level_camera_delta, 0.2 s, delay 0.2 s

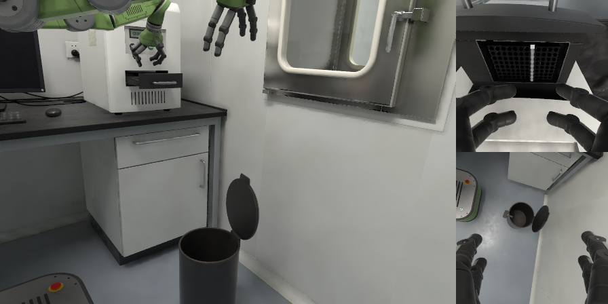R 7 -37 849, -6 90 43, 62 -30 72, 126, tips 18 -74 147, 18 74 147, -18 74 147, -18 -74 147. L -345 46 1366, -30 88 37, -78 0 -63, 48, tips 18 37 139, 18 -26 131, -18 -27 131, -18 27 131. Camera 1071, 1 30 95, 100 -4 0

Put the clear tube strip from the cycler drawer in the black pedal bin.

R499500500 L500503501502500501478t500486492i500510500m500510500r500490500
